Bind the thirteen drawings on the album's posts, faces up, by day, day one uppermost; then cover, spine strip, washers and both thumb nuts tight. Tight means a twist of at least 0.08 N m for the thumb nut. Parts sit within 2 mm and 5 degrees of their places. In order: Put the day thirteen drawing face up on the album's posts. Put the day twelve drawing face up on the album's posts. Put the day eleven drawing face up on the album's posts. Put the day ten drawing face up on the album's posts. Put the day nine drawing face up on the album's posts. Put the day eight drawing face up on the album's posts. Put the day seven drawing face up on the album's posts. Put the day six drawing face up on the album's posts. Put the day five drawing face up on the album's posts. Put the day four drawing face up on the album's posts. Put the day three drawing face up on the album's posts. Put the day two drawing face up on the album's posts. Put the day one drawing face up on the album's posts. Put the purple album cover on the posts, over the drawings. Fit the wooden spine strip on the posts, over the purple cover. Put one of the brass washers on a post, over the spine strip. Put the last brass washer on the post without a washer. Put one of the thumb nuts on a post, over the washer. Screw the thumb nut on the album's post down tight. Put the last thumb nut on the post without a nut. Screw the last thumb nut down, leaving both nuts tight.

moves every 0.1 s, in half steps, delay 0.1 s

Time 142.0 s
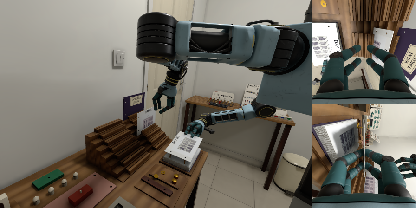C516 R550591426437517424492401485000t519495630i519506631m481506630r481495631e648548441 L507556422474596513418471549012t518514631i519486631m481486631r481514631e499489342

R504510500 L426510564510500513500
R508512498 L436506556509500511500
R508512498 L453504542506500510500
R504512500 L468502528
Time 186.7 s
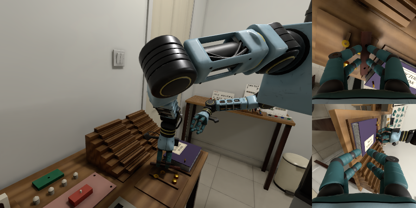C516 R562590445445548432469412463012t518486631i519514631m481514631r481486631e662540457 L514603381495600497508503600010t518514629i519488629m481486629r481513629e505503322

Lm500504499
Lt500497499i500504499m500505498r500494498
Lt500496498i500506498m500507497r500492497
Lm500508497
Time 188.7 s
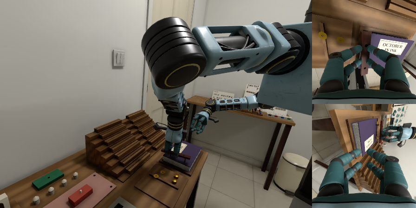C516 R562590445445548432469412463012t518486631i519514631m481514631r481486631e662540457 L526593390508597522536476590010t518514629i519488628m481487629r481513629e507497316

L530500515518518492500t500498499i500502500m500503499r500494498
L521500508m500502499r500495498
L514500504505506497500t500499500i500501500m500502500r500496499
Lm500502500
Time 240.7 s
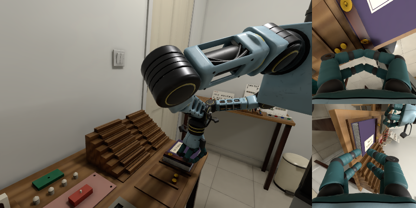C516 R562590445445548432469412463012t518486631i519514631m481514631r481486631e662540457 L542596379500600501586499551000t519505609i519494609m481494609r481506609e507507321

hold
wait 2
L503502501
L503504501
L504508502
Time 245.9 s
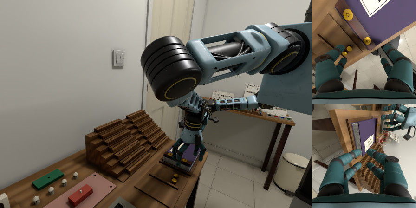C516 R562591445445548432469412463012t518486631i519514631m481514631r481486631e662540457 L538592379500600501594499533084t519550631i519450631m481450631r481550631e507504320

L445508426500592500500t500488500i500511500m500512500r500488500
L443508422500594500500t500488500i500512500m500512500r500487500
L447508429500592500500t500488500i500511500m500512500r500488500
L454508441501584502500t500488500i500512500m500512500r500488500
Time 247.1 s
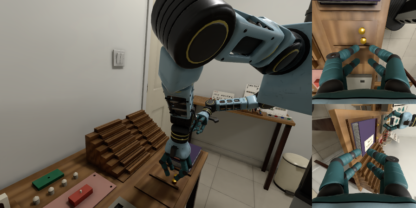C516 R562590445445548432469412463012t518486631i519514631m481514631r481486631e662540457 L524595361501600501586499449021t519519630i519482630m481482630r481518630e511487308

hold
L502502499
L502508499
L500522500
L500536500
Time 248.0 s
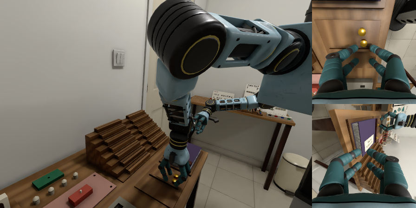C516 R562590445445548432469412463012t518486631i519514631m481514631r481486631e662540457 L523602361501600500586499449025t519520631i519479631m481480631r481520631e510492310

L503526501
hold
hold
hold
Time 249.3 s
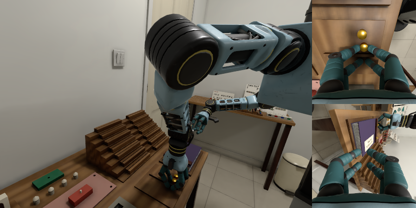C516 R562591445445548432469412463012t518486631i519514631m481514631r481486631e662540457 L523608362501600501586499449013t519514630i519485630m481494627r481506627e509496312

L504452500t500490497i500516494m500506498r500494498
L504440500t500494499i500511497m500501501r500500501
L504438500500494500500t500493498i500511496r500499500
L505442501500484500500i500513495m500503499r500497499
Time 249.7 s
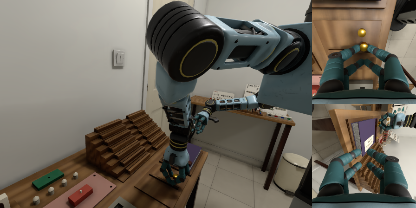C516 R562590445445548432469412463012t518486631i519514631m481514631r481486631e662540457 L524601361501600501586500449013t519514631i519485631m481494628r481507628e510492310

L508454502500468500500i500512496m500502499r500498499
L512468505500450500500t500494497i500510496m500501499r500499499
L518482508500428500500t500496499i500507498m500497501r500502501
L523490512500406500500t500497499i500505498m500496501r500504501
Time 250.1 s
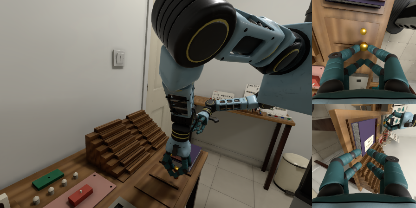C516 R562590445445548432469412463012t518486631i519514631m481514631r481486631e662540457 L524594362501600501592500461014t519514631i519484631m481494628r481507628e511486308

L527496519500386500500t500496499i500507498m500498501r500502501
L531496526500368500500t500495498i500508497m500501500r500499500
L533498532500354500500t500493498i500510497m500503499r500497499
L535498540500346500500t500493497i500511496m500504498r500496498
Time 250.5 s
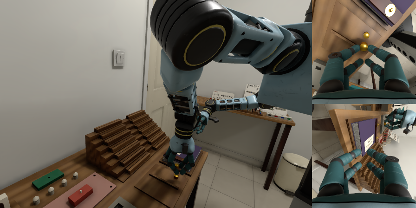C516 R562590445445548432469412463012t518486631i519514631m481514631r481486631e662540457 L528593364500600501599499515014t519515631i519484631m481491629r481510629e510488309

L533498548500342500500
L529498553500342500500t500494498i500510496m500501499r500499499
L525498557501340502500
L520498558501340502500t500493498i500512495m500502499r500497499e486546543
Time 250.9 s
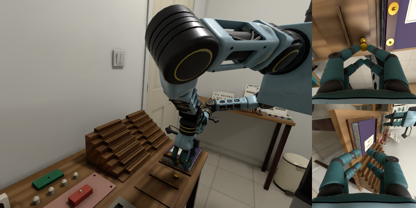C516 R562590445445548432469412463012t518486631i519514631m481514631r481486631e662540457 L532592371500600501556499583014t519514630i519484631m481494628r481508628e508495313

L517498560501340502500i500513495m500504499r500496499
L511498558500342500500t500492497
L506500557500342500500m500503499r500497499
L500502556502342499500t500493497i500511496m500502499r500499499
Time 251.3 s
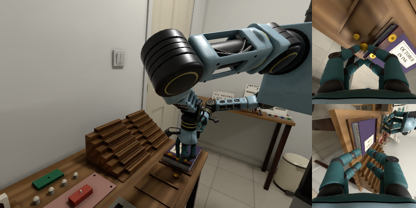C516 R562590445445548432469412463012t518486631i519514631m481514631r481486631e662540457 L535592380499600500474499597013t519514631i519485631m481494628r481507628e506502319

L497502550502340499500t500494498i500509497m500501500r500499500
L494500545500340500500t500495498m500499500r500501500
L492498537500342500500m500500499r500499500
L489498529500344500500m500500499e500518519
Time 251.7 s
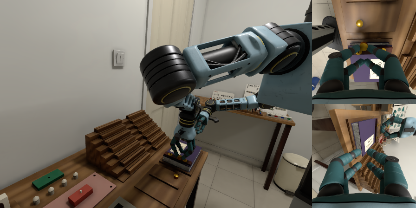C516 R562591445445548432469412463012t518486631i519514631m481514631r481486631e662540457 L534593388499600499410500544013t519514631i519485631m481493628r481508628e506508324

L488498523501354502500t500494498i500510496m500501499
L489498516501368502500t500493498i500512496m500504499r500497499
L490498511500388500500t500492497i500513495r500496498
L494500506502408499500m500505499
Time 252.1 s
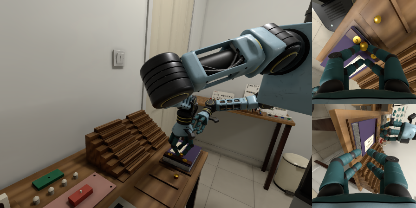C516 R562591445445548432469412463012t518486631i519514631m481514631r481486631e662540457 L532593393500600499406499467013t519514631i519485631m481493628r481507628e506510326

L495498503502432499500m500503499r500497499
L498500501500454500500t500494498i500511496m500502499r500498499
L498498501500472500500i500510496m500501499r500499499
Lt500496499i500508497m500499500r500501500
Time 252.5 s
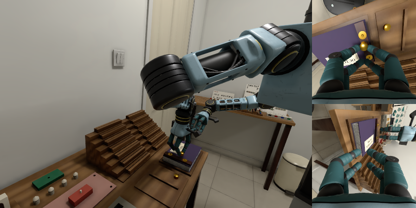C516 R562590445445548432469412463012t518486631i519514631m481514631r481486631e662540457 L531593394501600499428500431013t519514630i519485631m481494628r481507628e506511326

L502498499t500497499i500505498m500496501r500503501
hold
Lt500497499
Li500506498
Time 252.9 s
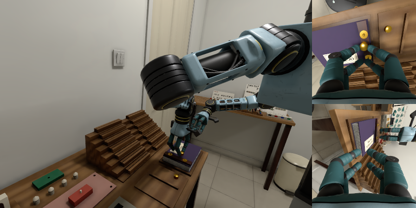C516 R562591445445548432469412463012t518486631i519514631m481514631r481486631e662540457 L531593394501600499433500426014t519514631i519484631m481491629r481510629e506511326

Lt500496499i500507498m500501500
L503500498i500508498r500499500
L507502496500498500500
L513504490i500507498
L519506484i500506498r500501500
L522506482t500496499m500499501
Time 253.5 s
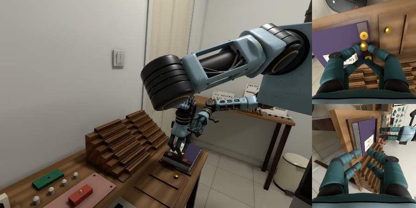C516 R562591445445548432469412463012t518486631i519514631m481514631r481486631e662540457 L532593393501600499433500426014t519515631i519485631m481491629r481509629e506511326

L520506483
L516504488
L509506492
L504506495
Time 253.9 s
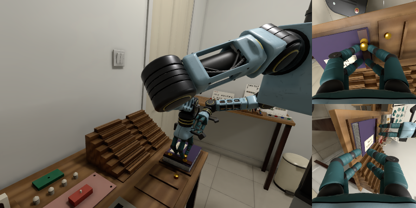C516 R562590445445548432469412463012t518486631i519514631m481514631r481486631e662540457 L535594391501600499433500426014t519515631i519485631m481490630r481510629e507511325

L502510496
L503510498
L502510499i500505498
L505506501500514500500t500497499m500499500r500501501
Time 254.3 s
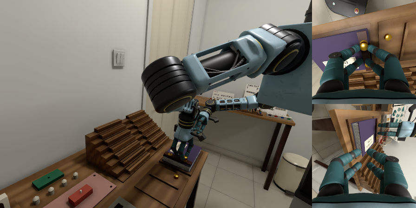C516 R562590445445548432469412463012t518486631i519514631m481514631r481486631e662540457 L535596390501600499433500426014t519515631i519485631m481490630r481510629e507512325

L509504504500538500500
L513502506500574500500
L518502508500610500500
L525502506501638502500e494502522
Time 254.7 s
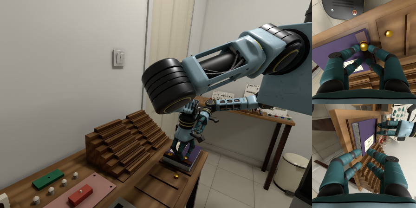C516 R562591445445548432469412463012t518486631i519514631m481514631r481486631e662540457 L536596391501600499418500443014t519515631i519484631m481490630r481511630e507513326

L528500504501656502500m500501500
L531500498501662502500t500497499
L531500493500666500500t500496499i500507498m500502499r500498499
L531500486500666500500i500508498m500502499
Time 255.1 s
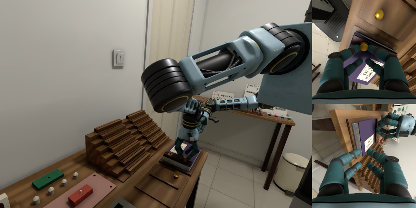C516 R562591445445548432469412463012t518486631i519514631m481514631r481486631e662540457 L540597392499600499402499520014t519515631i519484631m481490630r481511630e506513329

L528500481500666500500t500495498
L524502477500666500500i500507498
L516502472500666500500t500496499i500506498
L509502469500666500500t500496499e492478495
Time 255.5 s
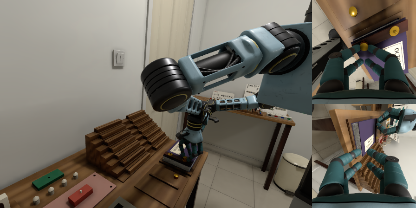C516 R562591445445548432469412463012t518486631i519514631m481514631r481486631e662540457 L544597389499600500454500589013t519515631i519485631m481492629r481510629e506513330

L502500468500666500500t500495499i500507498r500499500
L496500470500666500500
L491498473500666500500i500506498
L484498477500666500500t500496498i500505498m500499500r500501500
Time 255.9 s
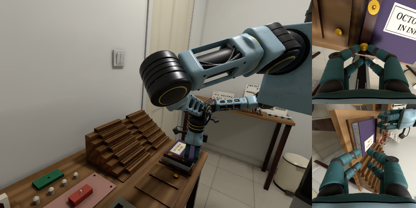C516 R562590445445548432469412463012t518486631i519514631m481514631r481486631e662540457 L544597385499600501540500592013t519514631i519485631m481492629r481509629e505509328

L479498480500666500500t500498499i500504499m500498501r500503501
L474498487500666500500m500497501
L470498492500666500500
L469498499500666500500t500497499i500507498m500501500r500499500
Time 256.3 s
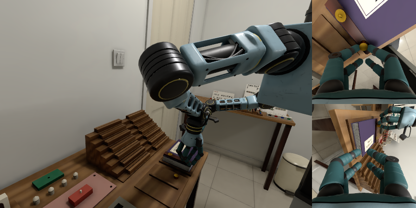C516 R562590445445548432469412463012t518486631i519514631m481514631r481486631e662540457 L540597382500600501596499527014t519514631i519484632m481490630r481511630e505506326

L470500504500666500500i500508497e494480501
L476500510500666500500t500496499m500502499r500498499
L480500517500666500500
L484500521500666500500i500506498r500500499
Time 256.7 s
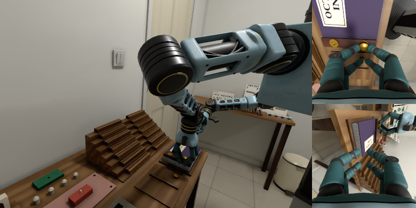C516 R562591445445548432469412463012t518486631i519514631m481514631r481486631e662540457 L536597383501600501582499443014t519514631i519485631m481491629r481510629e504503325

L489500525500666500500t500497499m500499500r500501500
L496498525500654500500i500505498m500498501
L502498522501630502500
L505498516501594502500i500507498m500500501
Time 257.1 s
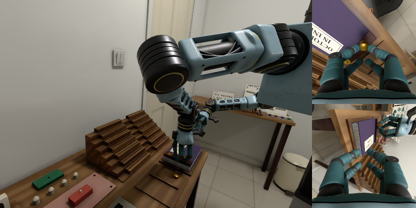C516 R562591445445548432469412463012t518486631i519514631m481514631r481486631e662540457 L534597386502600499510499401014t519514631i519484631m481490629r481510629e503502328

L505498509500556500500t500496499m500502500r500499500
L504498502i500508497m500502499
L504498500500510500500
Lt500497499i500506498m500499500r500501500
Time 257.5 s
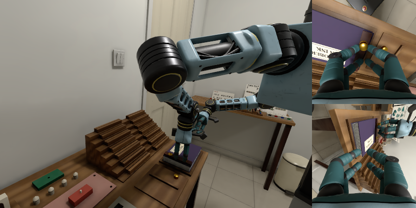C516 R562591445445548432469412463012t518486631i519514631m481514631r481486631e662540457 L534597388501600499478500402014t519514631i519484631m481491629r481510629e503503330

Lt500498500i500505499m500497501r500502501
Lt500499499i500504499r500503501
L504500495500490500500i500502499m500499500r500501500
L505500492500472500500t500499500i500501500m500502500r500499500
L507500489500440500500t500502500i500498499m500500499r500500499
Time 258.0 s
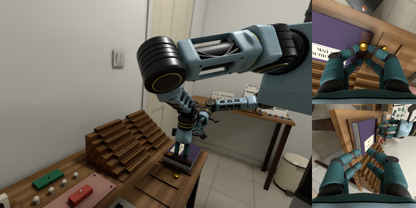C516 R562591445445548432469412463012t518486631i519514631m481514631r481486631e662540457 L534597388501600500478500402015t518514631i519483632m481489630r481512630e503503330

L509500481500398500500t500504501i500496500m500497500r500503500
L512500477500364500500t500507499i500494499m500492500r500507500e504498486
L514500476500344500500t500506500i500495500m500491501r500508501
L518500480500338500500t500503500i500499500m500492502
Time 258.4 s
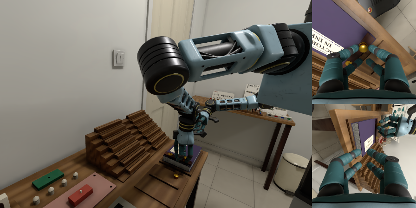C516 R562590445445548432469412463012t518486631i519514631m481514631r481486631e662540457 L535597386501600500522500402022t518518631i519480631m481488629r481514629e503503328

L524500481500334500500m500495501r500504501
L524498486500332500500m500497501r500503501
L526498489500332500500
L526498496500332500500
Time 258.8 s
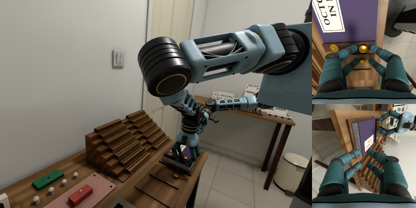C516 R562591445445548432469412463012t518486631i519514631m481514631r481486631e662540457 L537597383501600501589499454026t518521631i519479631m481480631r481520630e504504326

L527498503500332500500m500499500
L528500509500332500500
L527500514500332500500e501522518
L523500519500332500500e501522521
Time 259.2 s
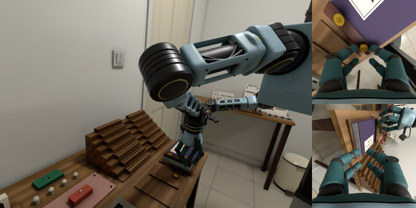C516 R562590445445548432469412463012t518486631i519514631m481514631r481486631e662540457 L541597383500600501591499541026t518521631i519479631m481479631r481521631e505506326

L516498523500332500500
L511498526500332500500
L504498526500332500500
L499500526500332500500
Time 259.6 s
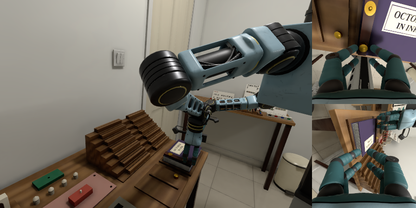C516 R562591445445548432469412463012t518486631i519514631m481514631r481486631e662540457 L544597386499600501525499597026t518521631i519479631m481479631r481521631e505510329

L493500523500332500500
L487500522500332500500t500494500i500505500m500505500r500496500
L482500517500332500500e505510504
L479500512500336500500t500494500i500505500r500496500
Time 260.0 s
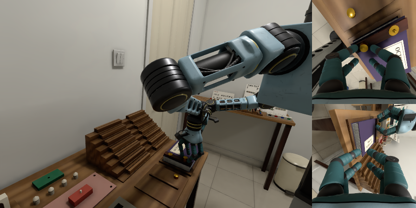C516 R562590445445548432469412463012t518486631i519514631m481514631r481486631e662540457 L543597390499600500440500580025t518520631i519480631m481480631r481520631e506513330

L477500509500342500500t500496500i500505500m500505500r500496500
L483498503500376500500t500494498i500507498m500506498r500494498
L491498501500432500500t500486494i500520491m500519492r500481492
L505498497501506502500t500480490i500529484m500526486r500473486
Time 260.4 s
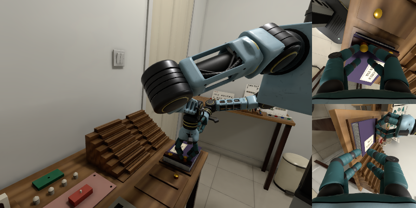C516 R562591445445548432469412463012t518486631i519514631m481514631r481486631e662540457 L540597392500600499400500509015t518515632i519484632m481486631r481515631e507514329

L516498495501576502500t500484492i500524488m500518491r500482491
L524498490501626502500t500485494i500522490m500511495r500489495
L525498488498652501500t500487495i500519492m500508497r500492497
L525498483498664501500t500488495i500517493m500507497r500493497e493490511
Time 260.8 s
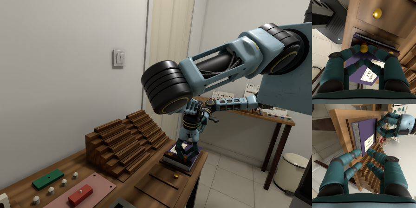C516 R562591445445548432469412463012t518486631i519514631m481514631r481486631e662540457 L540597392499600500404499528012t518514631i519486631m481495627r481506627e507514329

L522498478498668501500t500489496i500516494m500506498r500494498e492486507
L516498476500668500500t500490496i500514494m500504498r500496498e492482502
L511498475500666500500t500491497i500513495m500503499r500498499e494480497
L505498474500668500500t500492497i500511496m500501499r500499499e493478492
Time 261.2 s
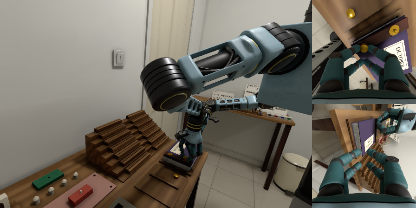C516 R562591445445548432469412463012t518486631i519514631m481514631r481486631e662540457 L544597389499600500460499592012t518514631i519485631m481494628r481506628e506512330

L499496475500668500500t500493498i500510497m500500499r500499500
L493496476500668500500i500509497m500499500r500501500
L485498479500668500500t500494498
L482498481501668502500
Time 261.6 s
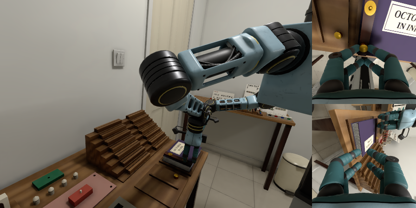C516 R562591445445548432469412463012t518486631i519514631m481514631r481486631e662540457 L543597385499600501547499588013t518514631i519484631m481493628r481507628e505509328

L478498487501668502500t500495499i500509497m500499501r500501501
L476498491500668500500t500496499i500508497r500501501
L476498498500668500500m500498501r500502501
L476498503500668500500t500497499i500507498m500498501r500502501e495482503
